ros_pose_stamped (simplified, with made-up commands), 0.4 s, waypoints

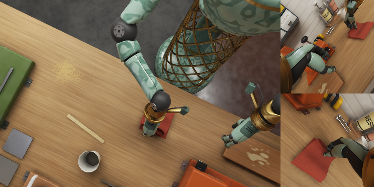R 459 -50 26, -21 -1 -98, 98 3 -21, 0, tips 13 45 103, 18 57 105, 3 59 106. L 382 169 124, 5 -2 -100, -97 23 -6, 31, tips 13 -18 104, 18 -61 105, 3 -61 105. Camera 478 -83 936, -10 -6 -99, -44 90 -1
right_pose: {position: {x: 0.4586, y: -0.0504, z: 0.0264}, orientation: {x: -0.694, y: -0.712, z: 0.077, w: 0.073}}
right_gripper: {position: 0.0003}
right_thumb: {thumb_x: 0.0127, thumb_y: 0.0452, thumb_z: 0.1029}
right_index: {index_x: 0.0177, index_y: 0.0574, index_z: 0.1052}
right_middle: {middle_x: 0.0029, middle_y: 0.0588, middle_z: 0.1058}
left_pose: {position: {x: 0.3820, y: 0.1691, z: 0.1239}, orientation: {x: -0.618, y: 0.785, z: -0.023, w: 0.016}}
left_gripper: {position: 0.0308}
left_thumb: {thumb_x: 0.0128, thumb_y: -0.0177, thumb_z: 0.1044}
left_index: {index_x: 0.0180, index_y: -0.0610, index_z: 0.1052}
left_middle: {middle_x: 0.0035, middle_y: -0.0612, middle_z: 0.1050}

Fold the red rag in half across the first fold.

right_pose: {position: {x: 0.4634, y: -0.0468, z: 0.0259}, orientation: {x: -0.694, y: -0.712, z: 0.077, w: 0.073}}
right_gripper: {position: 0.0383}
right_thumb: {thumb_x: 0.0127, thumb_y: 0.0110, thumb_z: 0.1060}
right_index: {index_x: 0.0179, index_y: 0.0726, index_z: 0.1058}
right_middle: {middle_x: 0.0031, middle_y: 0.0735, middle_z: 0.1058}
left_pose: {position: {x: 0.3822, y: 0.1694, z: 0.1239}, orientation: {x: -0.618, y: 0.785, z: -0.024, w: 0.016}}
left_gripper: {position: 0.0643}
left_thumb: {thumb_x: 0.0127, thumb_y: -0.0002, thumb_z: 0.1044}
left_index: {index_x: 0.0180, index_y: -0.0783, index_z: 0.1053}
left_middle: {middle_x: 0.0034, middle_y: -0.0781, middle_z: 0.1051}
